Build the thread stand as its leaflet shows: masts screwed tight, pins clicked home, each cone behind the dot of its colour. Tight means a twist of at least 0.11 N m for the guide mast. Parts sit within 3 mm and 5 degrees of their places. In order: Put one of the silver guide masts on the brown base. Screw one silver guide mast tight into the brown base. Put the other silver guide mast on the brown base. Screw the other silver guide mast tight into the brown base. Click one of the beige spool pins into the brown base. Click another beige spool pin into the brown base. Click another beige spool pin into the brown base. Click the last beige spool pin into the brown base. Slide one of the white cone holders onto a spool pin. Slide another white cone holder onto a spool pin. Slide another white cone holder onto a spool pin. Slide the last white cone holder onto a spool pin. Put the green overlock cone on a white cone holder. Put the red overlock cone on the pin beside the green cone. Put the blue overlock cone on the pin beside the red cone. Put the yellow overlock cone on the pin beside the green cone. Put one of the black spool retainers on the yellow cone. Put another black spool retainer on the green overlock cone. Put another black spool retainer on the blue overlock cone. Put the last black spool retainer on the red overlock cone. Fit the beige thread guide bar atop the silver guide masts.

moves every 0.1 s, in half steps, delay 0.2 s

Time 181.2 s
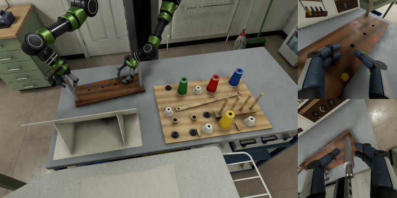C553 R395664399499600499400499507036t500473645i512526647m488526646e415603478 L453694435448550431420500560030t500524645i512477647m488477647e530614524

R501498502
Rt500505500i500495500m500496500
hold
Ri500495500m500496500
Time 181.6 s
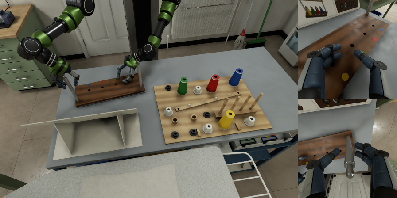C553 R396663399501600499401501486036t500473645i512526647m488526646e414601476 L453694435448550431420500560030t500524645i512477647m488477647e530614524

Rt500504500i500495500m500496500
Rt500504500i500495500m500496500
Rt500504500i500495500m500496500
Rt500504500i500494500m500496500
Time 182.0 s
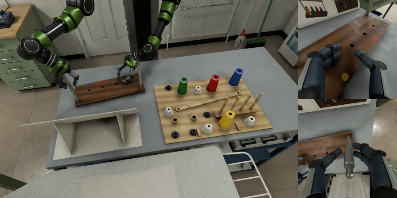C553 R396663399501600500401501487023t500480645i512519647m488520646e414601476 L453694435448550431420500560030t500524645i512477647m488477647e530614524

Rt500504500i500495500m500496500
Rt500504500i500494500m500496500
Rt500504500i500499499m500496500
Rt500504500i500500499m500496500
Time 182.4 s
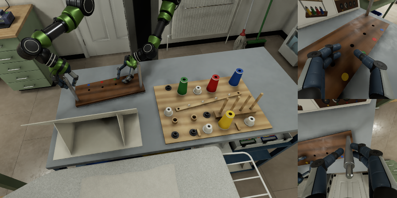C553 R395663399501600500401500487014t500484645i512515647m488516646e414601476 L453694435448550431420500560030t500524645i512477647m488477647e530614524

Rt500499500m500496500
R503498501501518502500t500499500m500495500
R500498500501550502500t500505498i500495499m500497499
R500498500500582500500t500515494i500489496m500491496 Lm500495501
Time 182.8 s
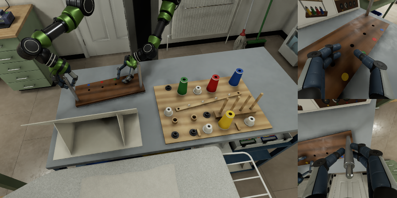C553 R396663399500600500401500487011t500486646i512515647m488513647e414601476 L453694435448550431420500560030t500524645i512477647m488477647e530614524

R500500500500600500500t500519492i500486495m500487494
R502498499497606499500t500517492
R500498500498606501500t500519491i500486494m500487494
R499498498498606501500t500521489i500484493m500485493
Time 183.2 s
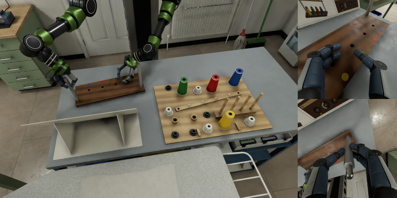C553 R396664399500600500407500538006t500488645i512512646m488511646e417606483 L453694435448550431420500560030t500524645i512477647m488477646e530614524

R499498498498606501500t500523488i500482492m500484492
R498498501498606501500
R498498501498606501500t500522488
R498498501498606501500 Lm500494502
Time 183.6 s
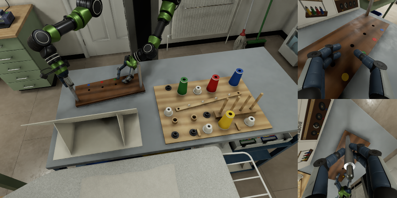C553 R395664398500600500440500580005t500489644i512512646m488510646e421611492 L453694435448550431420500560030t500524645i512477647m488477646e530614524

R499496503498606501500
R499496503498588501500
R499496503498556501500
hold
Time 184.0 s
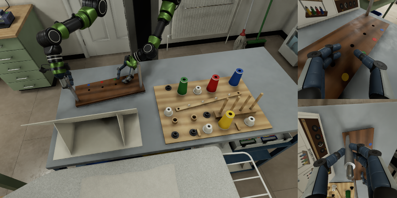C553 R395664398500600500496500600005t500489644i512512646m488510645e426614497 L453694435448550431420500560030t500524645i512477647m488477646e530614524

hold
hold
hold
Rt500517492i500486494m500488495
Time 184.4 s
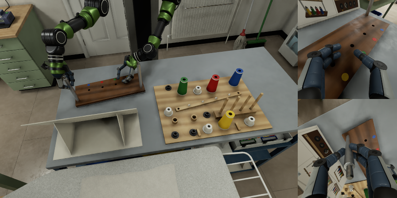C553 R395664398500600499513501599006t500488644i512512646m488510646e426614497 L453694435448550431420500560031t500524645i512477647m488477646e530614524

Rt500506497i500495498m500496498
Rt500499500i500501500m500501500
Rt500498500i500502500m500502500
Rt500497500i500503500m500503500
Rt500497500i500504500m500504500
Rt500488500i500513500m500513500 Lm500495502
Ri500511500m500515500
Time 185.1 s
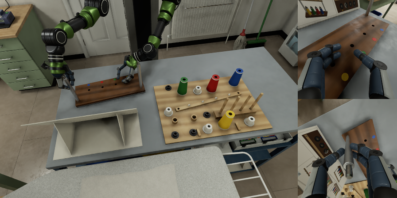C553 R395663398500600499513501599013t500484645i512515646m488514646e426614497 L453694435448550431420500560031t500524645i512477647m488477646e530614524

Ri500508500m500510500
Lm500495502
R503500501500494500500
R503500503500460500500t500499501m500500501
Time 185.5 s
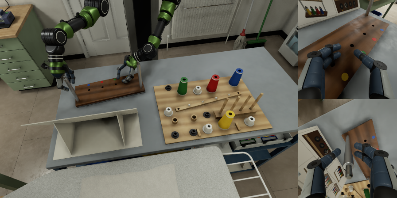C553 R395663398500600500513500599035t500474645i512526646m488526646e426614497 L453694435448550431420500560031t500524645i512477647m488477647e530614524

R503500503500420500500
R503498501500388500500
R503498501500376500500
R504498500500372500500 Lm500495502
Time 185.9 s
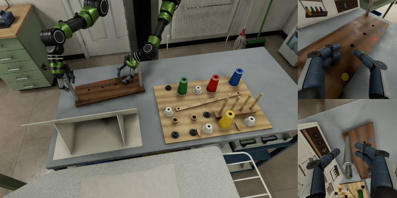C553 R395664399500600500478500598037t500473646i512526646m488527647e424613495 L453694435448550431420500560031t500524645i512477647m488477647e530614524

R504498500499372498500
R503496503499372498500
R502496504499372498500
R502498505500372500500
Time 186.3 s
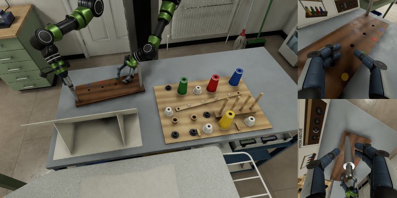C553 R395664399499600500424499565037t500473646i512526646m488527647e418609487 L453694435448550431420500560030t500524645i512477647m488477647e530614524

R503498503502378499500
R503498503502412499500
hold
hold
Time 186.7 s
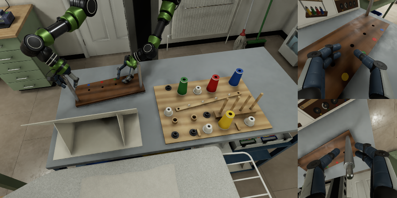C553 R396664399499600499400499499037t500473646i512526646m488527647e414602477 L453694435448550431420500560030t500524645i512477647m488477647e530614524

Rt500505500i500496501m500495500
Rt500506500m500494500
R501498502t500506500i500495500
Rt500506500i500494500m500494500
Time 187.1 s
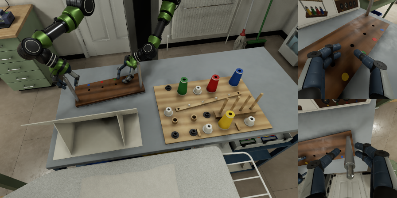C553 R396664399500600500401500487033t500475646i512525647m488524647e414601475 L453694435448550431420500560030t500524645i512477647m488477647e530614524

Rt500506500i500494500m500494500
Rt500506500i500494500m500494500
Rt500506500i500494500m500494500
Rt500506500i500494500m500494500 Lm500494501
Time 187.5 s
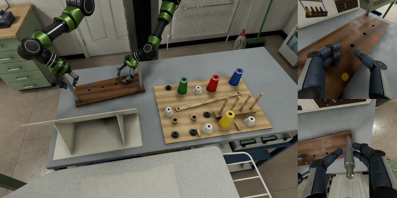C553 R396664399500600500401500487018t500482646i512518647m488518647e414601475 L453694435448550431420500560030t500524645i512477647m488477647e530614524

Rt500506500i500494500m500494500
Rt500502499i500498499m500498499
Rt500511495i500491496m500492496
Rt500520489i500484493m500485493
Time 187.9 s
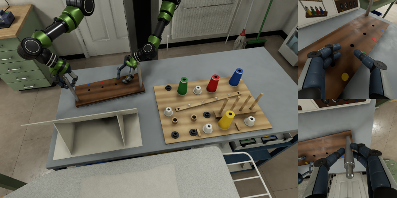C553 R396663399500600500401500487010t500487647i512514648m488513648e414601475 L453694435448550431420500560031t500524645i512477647m488477646e530614524

R503498501500506500500t500525486i500480491m500481491
R501498502500534500500i500480491 Lm500495502
R500496500500566500500
R500496500499592498500
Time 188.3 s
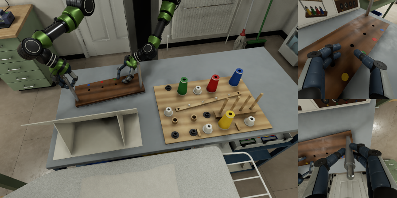C553 R396664399500600500400500491006t500489645i512513647m488511646e414601476 L453694435448550431420500560031t500524645i512477647m488477646e530614524

R500496500497602499500i500480491
R500496500497606499500
R497494499498608501500
R498494501500608500500
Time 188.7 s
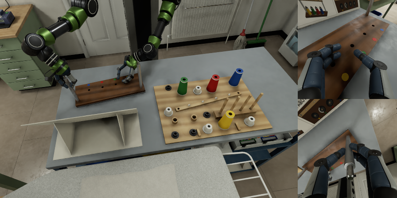C553 R396664399500600500414500551005t500489645i512513647m488510646e417607485 L453694435448550431420500560030t500524645i512477647m488477646e530614524

R498494501498608501500
R498494501498606501500
R499494503498606501500
R499494503498606501500
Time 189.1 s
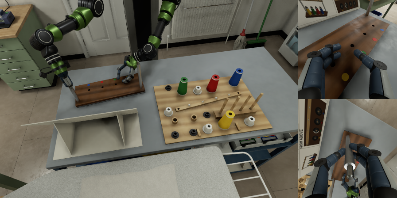C553 R395664398500600501459499591005t500489645i512512646m488510646e422612493 L453694435448550431420500560030t500524645i512477647m488477646e530614524

R497494503498602501500t500518491i500485494m500488495 Lm500494502
R499494503496574502500t500506497i500495498m500496498
Rt500499500i500501500m500501500
Rt500498500i500502500m500502500
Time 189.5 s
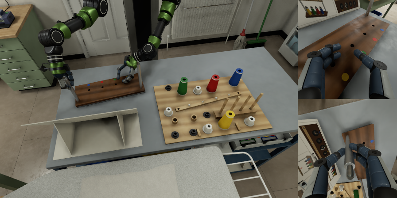C553 R395664398501600500507500600006t500488645i512512647m488510646e426614497 L453694435448550431420500560030t500524645i512477647m488477646e530614524

Rt500498500i500504500m500504500
Rt500497500i500504500m500504500
Rt500488500i500512500m500513500
Rt500487500i500510500m500514500
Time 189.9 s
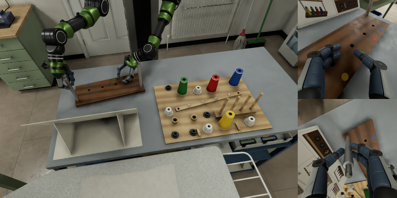C553 R395663398500600499513501599014t500484645i512516647m488514646e427614497 L453694435448550431420500560031t500524645i512477647m488476647e530614524

Rt500491500m500510500
Rm500504500
R501498502500494500500
R503500503502460499500
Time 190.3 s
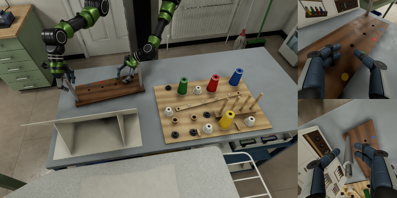C553 R395663398500600499513501599036t500473645i512525647m488526646e426614497 L453694435448550431420500560031t500524645i512477647m488477647e530614524

R503500503502420499500
R503498503500390500500
R503498501500376500500
R503498501500374500500 Lm500495502
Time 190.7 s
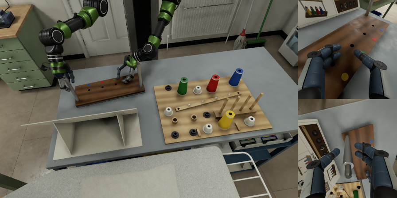C553 R395664399500600500478499598036t500473645i512526647m488526646e424613495 L453694435448550431420500560031t500524645i512477647m488477647e530614524

R503496501499372498500
R503496501499372498500
R503496503499372498500
R502498504500372500500
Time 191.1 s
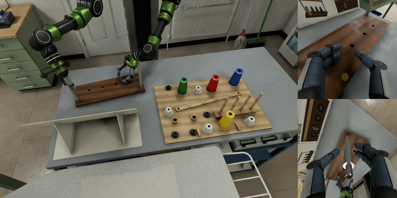C553 R395663399499600500414499551036t500473645i512526647m488526646e418609487 L453694435448550431420500560030t500524645i512477647m488477647e530614524

R502498505501378497500
R502496504501412497500
hold
hold
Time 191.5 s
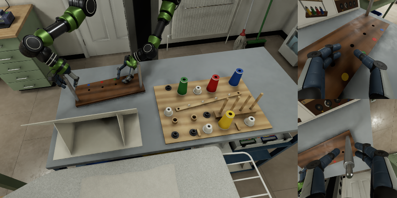C553 R396663399500600499400500490036t500473645i512526647m488526646e414602477 L453694435448550431420500560030t500524645i512477647m488477647e530614524

Rt500504500i500495500m500496500
Rt500505500 Lm500495501
Rt500505500i500495500m500496500
Rt500505500i500495500m500496500
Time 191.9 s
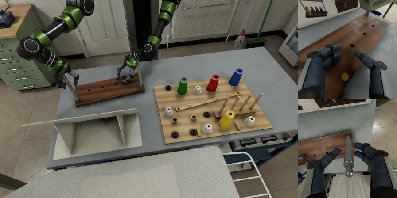C553 R395663399501600500401501487031t500475645i512523647m488524646e414601476 L453694435448550431420500560030t500524645i512477647m488477647e530614524

Rt500505500i500495500m500496500
Rt500505500i500495500m500496500
Rt500505500i500495500m500496500 Lm500495502
Rt500505500i500495500m500496500
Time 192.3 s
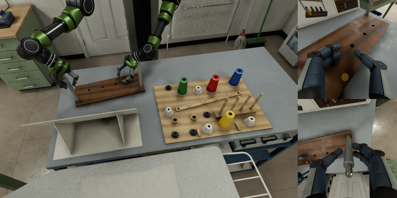C553 R395663399500600500401500487018t500482645i512517647m488519646e414601476 L453694435448550431420500560031t500524645i512477647m488477646e530614524

Rt500505500i500494500m500496500
Rt500505500i500499500m500496500
R503500501500504500500t500500499m500496500
R503500501501534502500t500500499m500496500
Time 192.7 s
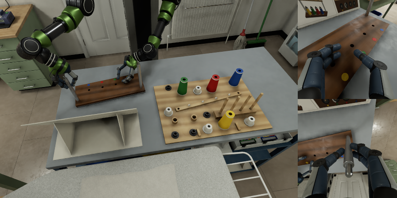C553 R395663399500600500401500487011t500486646i512514647m488515646e414601476 L453694435448550431420500560031t500524645i512477647m488477647e530614524

R502500499501566502500m500496500
R502500499500592500500t500505498i500495498m500498499
R502498499497602499500t500514494i500488495m500491496
R502498499497606499500t500518492i500485494m500488494
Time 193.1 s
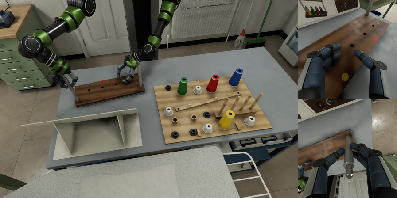C553 R395663399500600500401500516010t500486645i512514647m488512647e415604480 L453694435448550431420500560031t500524645i512477647m488477647e530614524

R502498499498606501500t500519491i500485494m500486494
R500498500498606501500t500521490i500483493m500485493
R498498501498606501500t500523488i500482492m500483492
R498498501498606501500t500522488
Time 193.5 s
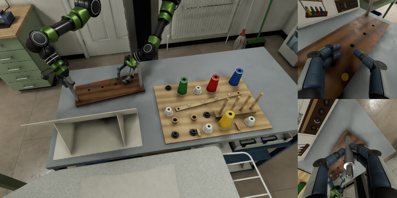C553 R395664398500600500428500569006t500488644i512512646m488511646e420610489 L453694435448550431420500560030t500524645i512477647m488477647e530614524

R499498503498606501500
R499498503498606501500 Lm500495502
R499498503498600501500
R499496503498572501500
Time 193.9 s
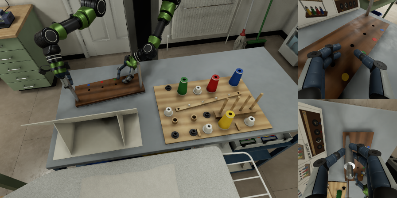C553 R395664398500600500481500598006t500488644i512512646m488511645e424613495 L453694435448550431420500560030t500524645i512477647m488477647e530614524

R502496504498540501500
hold
hold
hold
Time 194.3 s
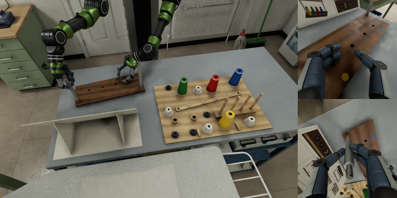C553 R395664398500600499513501599006t500488644i512512646m488511645e426614497 L453694435448550431420500560030t500524645i512477647m488477647e530614524

hold
Rt500511495i500491496m500492496
Rt500501500i500499500m500499500
Rt500499500i500501500m500501500
R501498502t500498500i500503500m500503500
Rt500497500i500504500m500504500
Rt500492500i500509500m500509500
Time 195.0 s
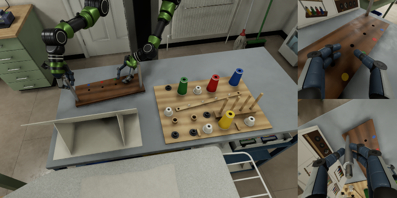C553 R395663398500600499513501599010t500486645i512513647m488512646e427614497 L453694435448550431420500560031t500524645i512477647m488477647e530614524

Rt500487500i500512500m500513500
R501498502t500490500i500509500m500510501
hold
hold
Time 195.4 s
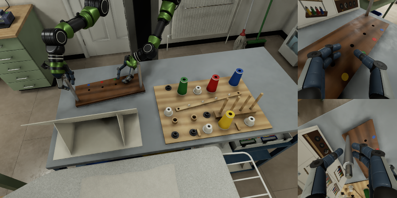C553 R395664398500600499513501599029t500476645i512523647m488522646e426614497 L453694435448550431420500560031t500524645i512477647m488477647e530614524

R502498504500478500500
R503498503503440501500
R503498503503402501500
R503498501500382500500 Lm500495501
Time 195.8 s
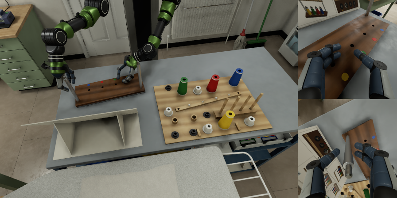C553 R395664398500600499507501600035t500473645i512526647m488525647e426614497 L453694435448550431420500560030t500524645i512477647m488477647e530614524

R503498501499374498500
R503496501497372499500
R503496501499372498500
R503498503499372498500
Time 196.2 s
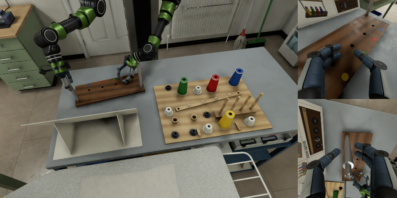C553 R395664399499600500445499584036t500473645i512526647m488525647e421611491 L453694435448550431420500560031t500524645i512477647m488477646e530614524

R503498503502372499500
R504498505502372499500 Lm500496502
R503496503502394499500
R503496503501434497500
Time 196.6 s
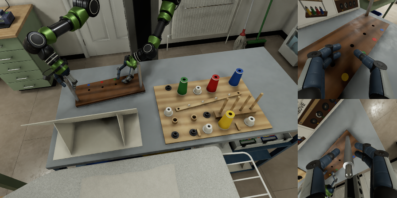C553 R395664399499600500401499516036t500473645i512526647m488525647e415604480 L453694435448550431420500560031t500524645i512477647m488477646e530614524

hold
R501498502500492500500
Rt500504501i500495500m500495500
hold
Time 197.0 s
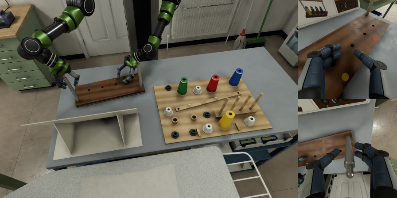C553 R396663399500600500401500487036t500473645i512526647m488525647e414601476 L453694435448550431420500560030t500524645i512477647m488477647e530614524

R501498502500500500500t500504500i500495500m500495500
Rt500505500i500495500m500495500
Rt500506500i500495500m500495500
Ri500495500m500495500
